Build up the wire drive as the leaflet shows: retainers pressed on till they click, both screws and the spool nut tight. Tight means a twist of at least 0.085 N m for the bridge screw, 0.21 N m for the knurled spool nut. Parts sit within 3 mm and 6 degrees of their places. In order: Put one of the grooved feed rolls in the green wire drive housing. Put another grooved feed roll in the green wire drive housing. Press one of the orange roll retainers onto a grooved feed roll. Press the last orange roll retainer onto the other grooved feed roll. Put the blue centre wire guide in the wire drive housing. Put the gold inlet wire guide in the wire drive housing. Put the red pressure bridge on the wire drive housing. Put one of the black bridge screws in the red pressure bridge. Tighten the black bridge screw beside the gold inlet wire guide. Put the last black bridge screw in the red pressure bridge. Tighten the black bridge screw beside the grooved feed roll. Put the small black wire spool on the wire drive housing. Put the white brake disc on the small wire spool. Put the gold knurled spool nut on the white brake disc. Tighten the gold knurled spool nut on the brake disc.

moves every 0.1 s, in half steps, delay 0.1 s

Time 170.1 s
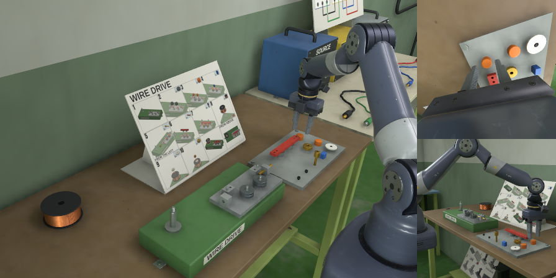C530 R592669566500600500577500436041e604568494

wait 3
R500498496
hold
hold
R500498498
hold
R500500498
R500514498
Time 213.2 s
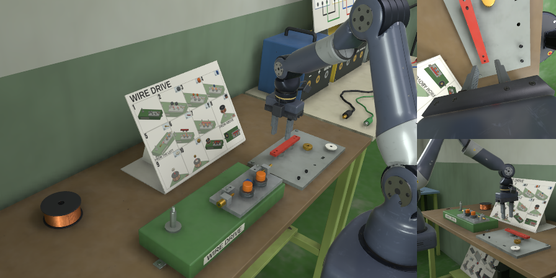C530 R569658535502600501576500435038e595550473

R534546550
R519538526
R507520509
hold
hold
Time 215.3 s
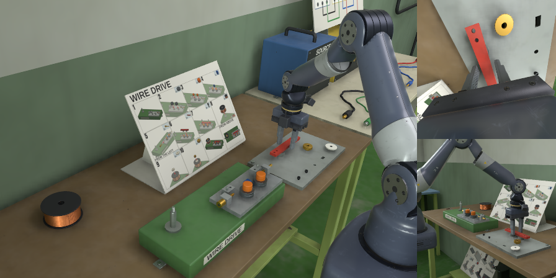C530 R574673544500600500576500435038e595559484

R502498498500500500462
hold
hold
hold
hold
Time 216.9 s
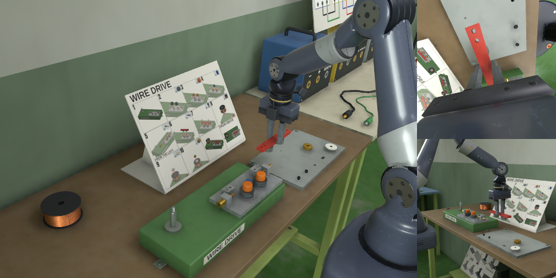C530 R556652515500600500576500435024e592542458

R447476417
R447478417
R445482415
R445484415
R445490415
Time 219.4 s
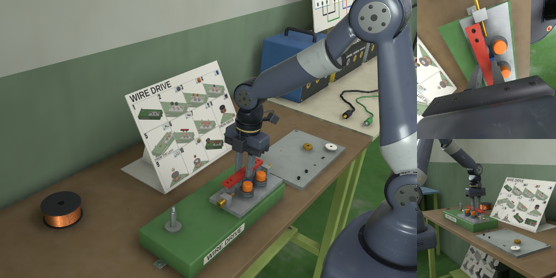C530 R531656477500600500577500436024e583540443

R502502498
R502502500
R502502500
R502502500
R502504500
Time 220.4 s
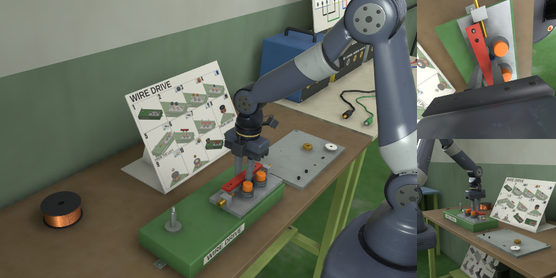C530 R531659477500600500577500436024e581540444

hold
hold
R502498500
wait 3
R502500500500500500515
R502500500500500500508
hold
hold
R502494500
R502484500
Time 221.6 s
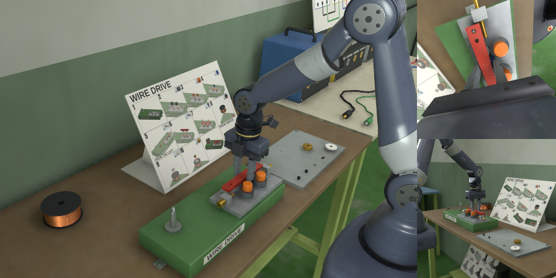C530 R531659477500600500577500436032e581540444

R502474500
R502464500
R512462503500490500500
R536468516500466500500
R561480531500444500500
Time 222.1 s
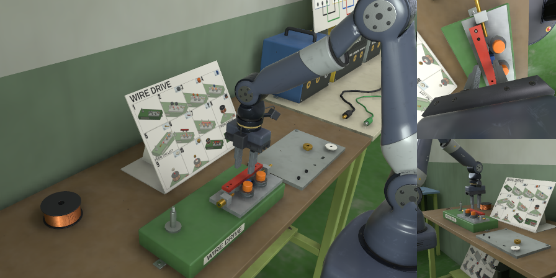C530 R533651477500600500580500441032e588537441

R574494539500430500500
R576508541500426500492
R574516541500426500500
R574522541500426500500
R574528539500426500500
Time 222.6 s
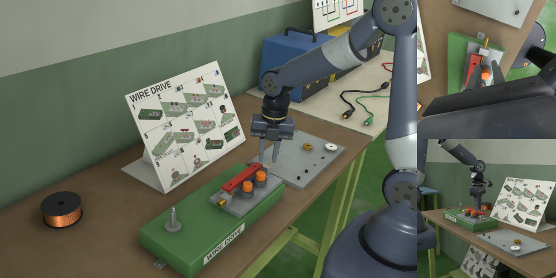C530 R552652488500600500600500502024e595536444

R572534538502424498500
R570538536502424498500
R566542536500426498500
R563550533500430500500
R555552530502442500500
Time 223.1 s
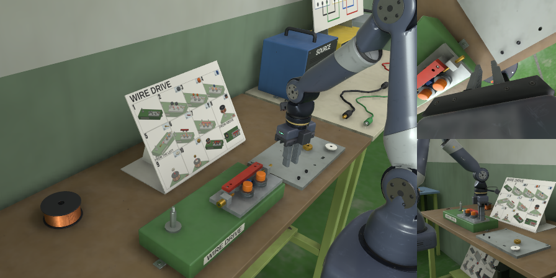C530 R571663499500600500575500566024e598539455

R538546520502470500500
R521534510
R510516503
R502502500500500498500
R500498498
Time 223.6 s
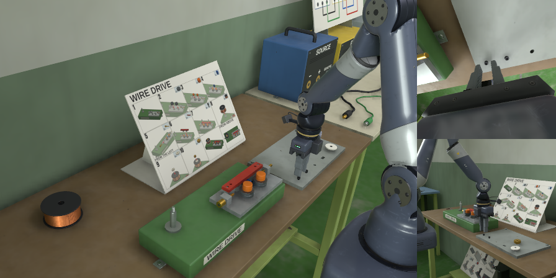C530 R578672503500600500561500579024e597542461

hold
hold
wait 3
R498512500
R498524502
R498526502
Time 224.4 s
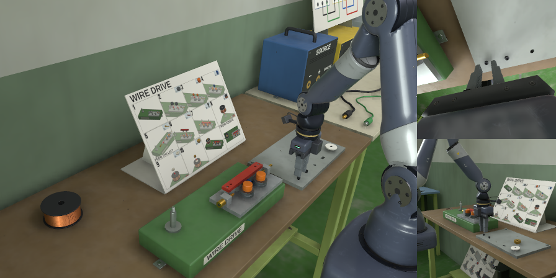C530 R578674503500600500561500579024e596543463

R500520500
R502510498
hold
hold
R500500500500500500476
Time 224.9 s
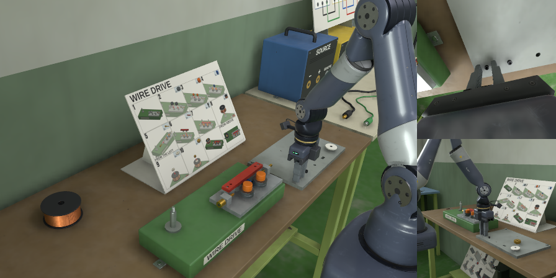C530 R578677503500600500561500579024e595545466

hold
hold
hold
hold
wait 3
R502480498
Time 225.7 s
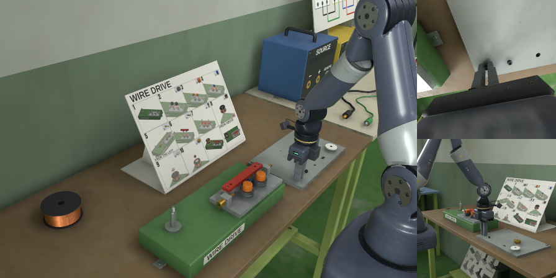C530 R578677503500600500561500579009e595545466

R500458498500498500500
R487442490500486500500
R472436481500472500500
R459438471500456500500
R450446466500448502500
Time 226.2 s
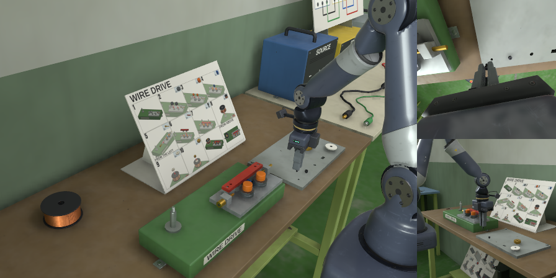C530 R572663499500600500544500590009e598538453

R444454463500442502500
R442460461500442500500
R438466461498442500500
R436470458498442500500
R436476458500444500500
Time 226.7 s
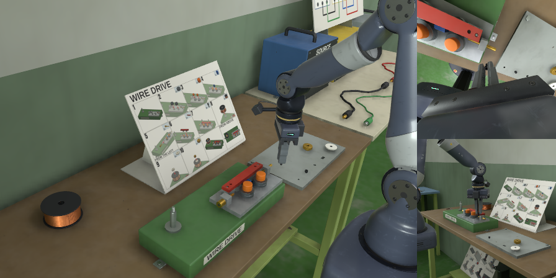C530 R556652488501600500491500600009e597535443

R435478456500444502500
R435482456498442502500
R433484456500442500500
R435490456500444500500
R432494458500444502500
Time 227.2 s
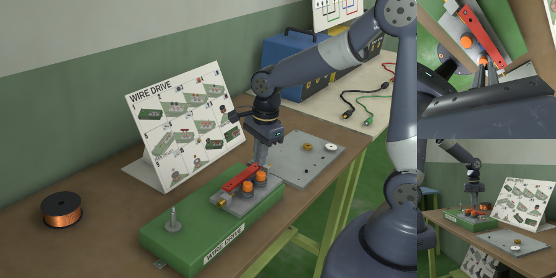C530 R538648476501600501440500580009e591536438

R432500458498448502500
R433506456498456500500
R448512466500474500500
R466516478
R487510490
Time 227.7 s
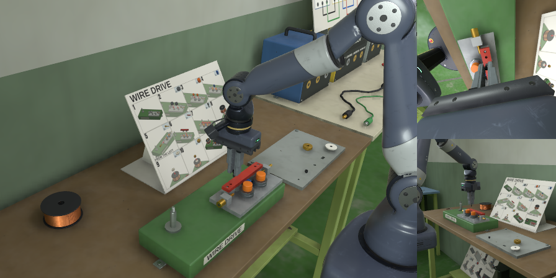C530 R522650466501600500418500557009e582539438

R498502496500500502500
R502500500
hold
hold
hold
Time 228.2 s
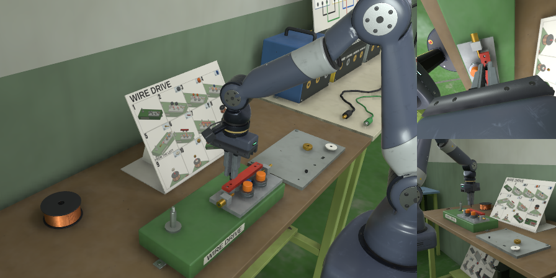C530 R522651466500600500418500557009e581539438

hold
R504498500
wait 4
R500502498
hold
R502504498
R502504498
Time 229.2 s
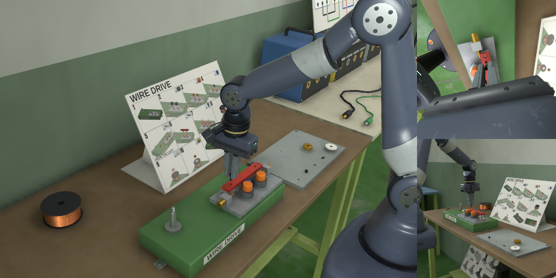C530 R522651465500600500418500557009e581539438

R502508500
R502508500
R504508500
R502506500
R502504500
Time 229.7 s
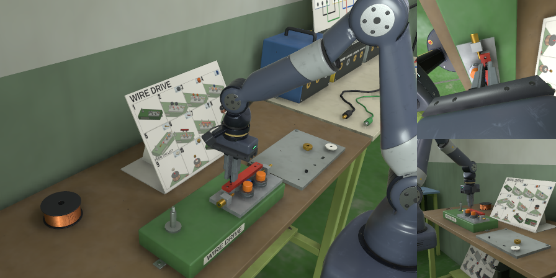C530 R522653465500600500418500557009e580539438

R502502500
R502502500
R502504500
R502504500
R502506500
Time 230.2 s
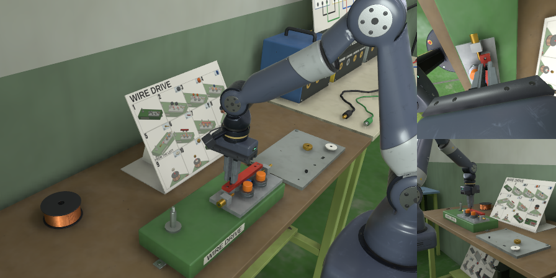C530 R522654465500600500418500557009e580540438

R502508500
R502508500
R502506500
R502504500
hold
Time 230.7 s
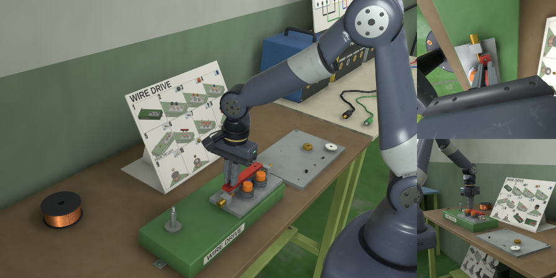C530 R522656465500600500418500557009e579540439

hold
R504504500500548500500
R504504500500596500500
R504504500500614500500
R504504500500616500500
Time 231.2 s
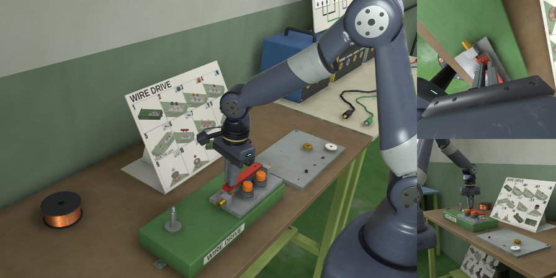C530 R522656465500600501460499592009e579540439

R504504500498618500500
R504504498498618500500
R504502498500616500500
R504502498500616500500
R504502498498614500500
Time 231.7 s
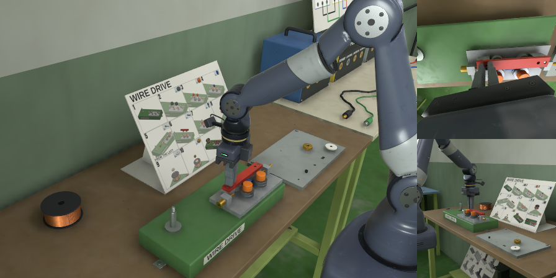C530 R522656466500600501563500578009e579540439

R504502498498616500500
R502502498498618500500
R502502498500616500500
R502502498500616500500
R502500498500616502500
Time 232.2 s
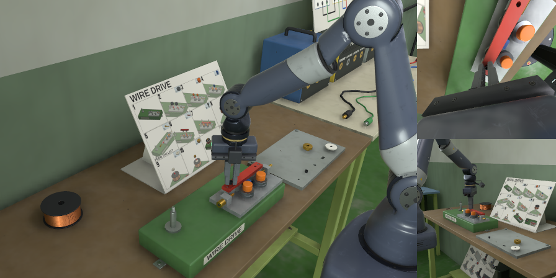C530 R522656466500600501598500481009e578540439

R502500498500616502500
R500500498500618502500
R500500498500616500500
R500500498500614500500
R500500500500616502500
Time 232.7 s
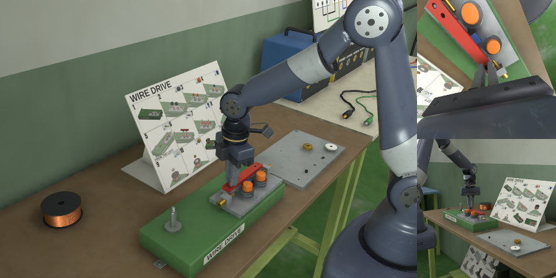C530 R522656465501600500529500404009e578540439

R500500500500608502500
R500500500500568502500
hold
hold
R500500500500500500500
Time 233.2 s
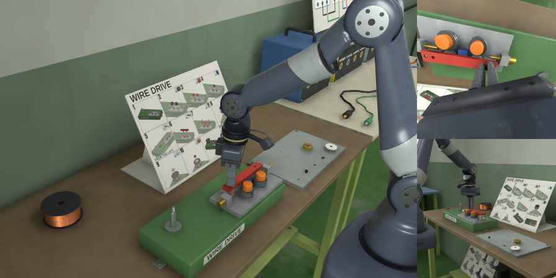C530 R522656465500600500478500403009e579540439

hold
hold
R500500502500500500514
R500500502500500500509
hold
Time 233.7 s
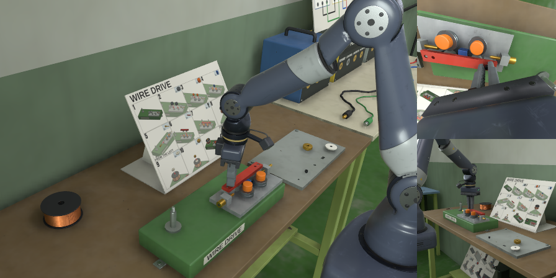C530 R522656466500600500477500403018e578541439

hold
R502498498500490500500
R502498500500450500500
R502500500500406500500
R502500500500386500500
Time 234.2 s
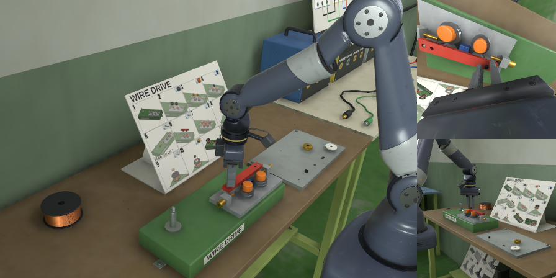C530 R522657466500600500514500401018e578541439

R502498500500380500500
R502498500500380500500
R502500500500380500500
R502500500500380500500
R502500500498382500500
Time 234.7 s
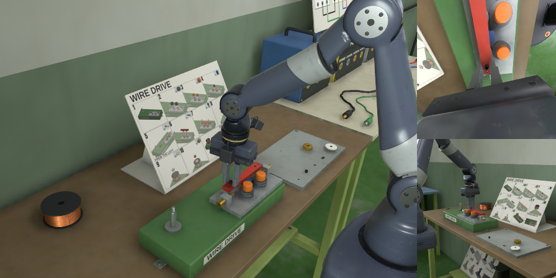C530 R522657465500600501595500469018e578540439

R502498500498380500500
R502498500500382500500
R502498500500382500500
R502500498500382500500
R502500500500380500500
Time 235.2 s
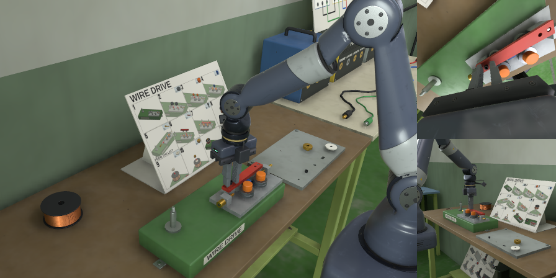C530 R522657465500600500569500573018e578540439

R502500500500382500500
R502500500500380500500
R502500500500382500500
R502498500500380500500
R502498500500382500500
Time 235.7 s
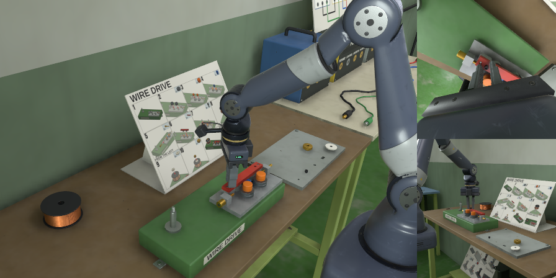C530 R522657465500600500464500593018e578541439

R502498500500380500500
R502500500500380500500
R502500500500382500500
R502500500500380500500
R500498500500382500500
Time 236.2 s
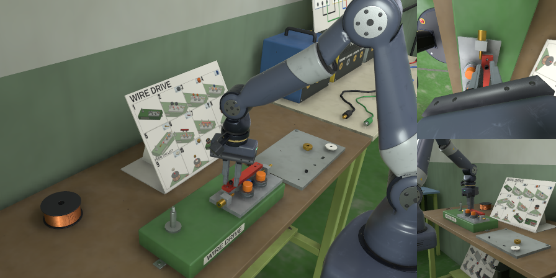C530 R522657465500600500400500509018e578541439

R500498500500380502500
R502500500500382502500
R504500500500386500482
R502498500500428500500
hold
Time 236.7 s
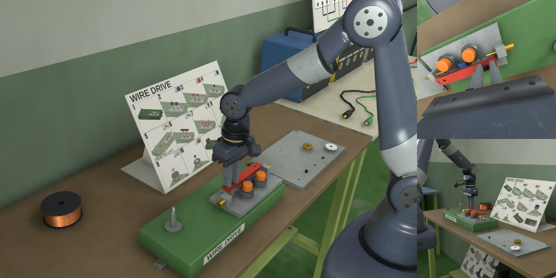C530 R522657465500600500437500422010e578541439

hold
R502498500500508500500
R502498500500550500500
R502498500500594500500
R502498502500614500500
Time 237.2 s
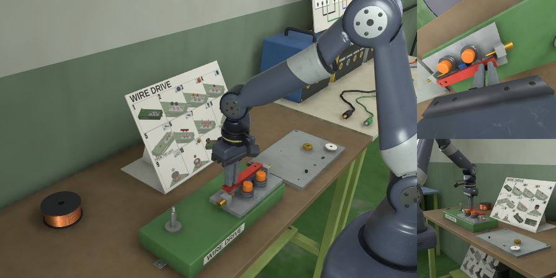C530 R522657465500600500414500449009e578541439

R502498502500618500500
R502498502500620500500
R502498500500620500500
R502498500500618500500
R502498500500618500500
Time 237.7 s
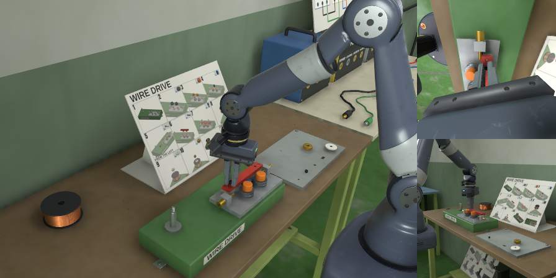C530 R522657465500600500417500555009e578541439

R502498500500618500500
R502498500500620500500
R502498500500620500500
R502498500500620500500
R502498500500620500500
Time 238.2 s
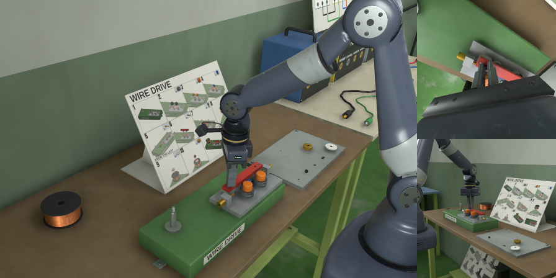C530 R522657465500600500514500599009e578541439

R502498500500618500500
R502498500500618500500
R502498500500620500500
R502498500500620500500
R502498500500620500500
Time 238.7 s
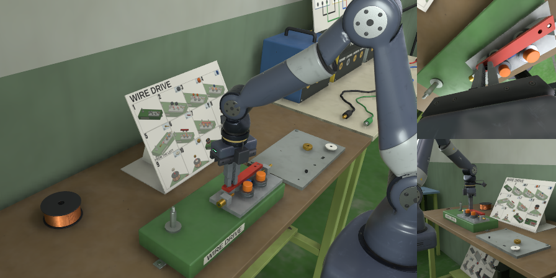C530 R522657465500600500595500531009e578541439

R502498500500620502500
R502498500500618502500
R502498500500620500500
R502498500500618500500
R502498500500618500500
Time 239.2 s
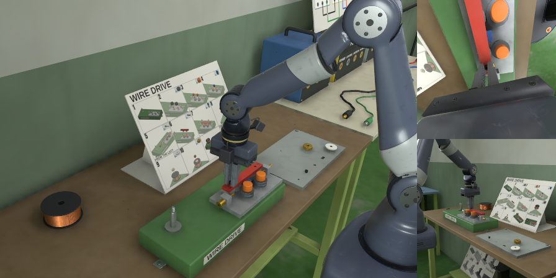C530 R522657465500600500569500427009e578541439

R502498500500618500500
R502498500500618502500
R502500500500614502500
R502500500500570500500
R502498500500526500500
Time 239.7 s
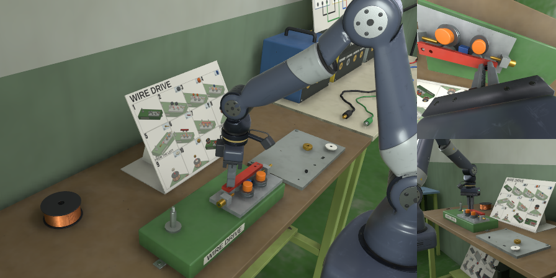C530 R522657465500600500479500402009e578541439

R502498500500504500500
hold
R502498500500500500514
R502498500500500500510
hold
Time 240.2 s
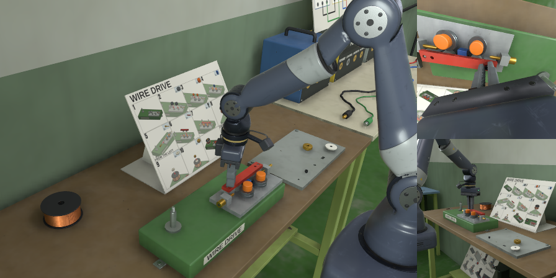C530 R522657465500600500477500403018e578541439

R502500500
R502500500500492500500
R502500500500450500500
R502498500500404500500
R502498500500386500500
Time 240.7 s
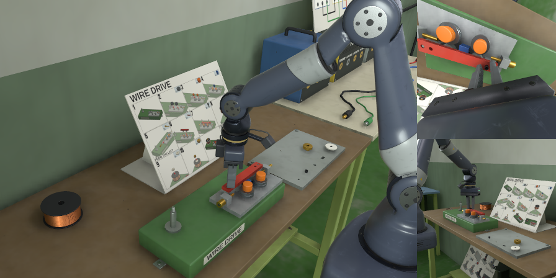C530 R522657465500600500514500401019e578541439

R502498500500380500500
R502500500500378500500
R502500500500380500500
R502498500500380500500
R502498500500380500500
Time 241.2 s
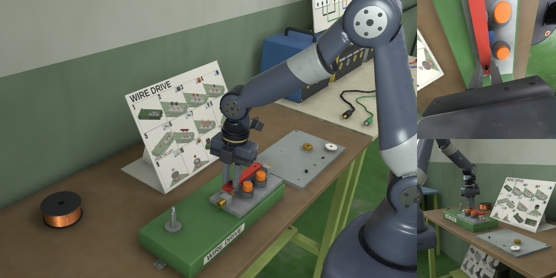C530 R522657465500600500595500470019e578541439

R502498500500382500500
R502498500500380500500
R502498500500382500500
R502500500500382500500
R502500500500380500500
